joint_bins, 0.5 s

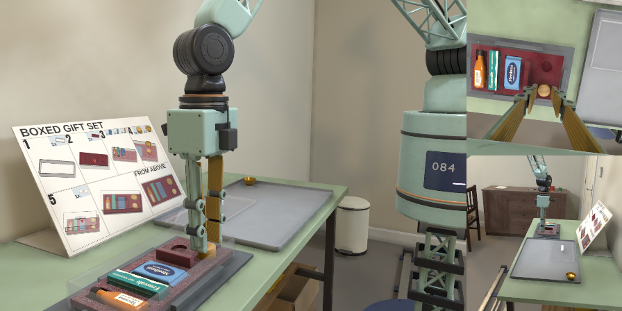R joints 28 57 88 0 35 62, 802 -414 65, 0 0 -100, -100 -1 0, 40. Torso joints 221. Base. Camera 1323 -53 328, -85 -49 -17, -50 87 -1

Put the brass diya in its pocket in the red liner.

144 107 160 128 117 112 92 128 128 128 128
